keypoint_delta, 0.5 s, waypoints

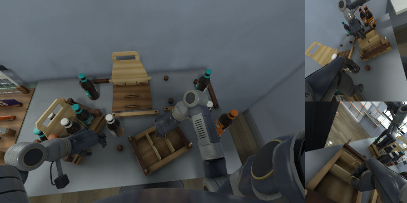R 53 663 209, -4 100 0, -89 -3 -46, 0, tips 15 39 124, 23 53 126, 7 53 125, -10 43 56, -22 42 51. L -223 602 131, 0 100 -1, -75 0 -66, 41, tips 15 -19 124, 24 -75 125, 6 -74 125, -10 -40 66, -21 -39 59. Base. Head -6 60. Camera 735, 0 87 50, 100 0 0

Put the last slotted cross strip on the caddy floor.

R500503500t501511497i498494498m499494497r500500500l500500500 L500500500497500497503500503t500500500i500499500m500500500r500500500l500500500 B500500500 E500500
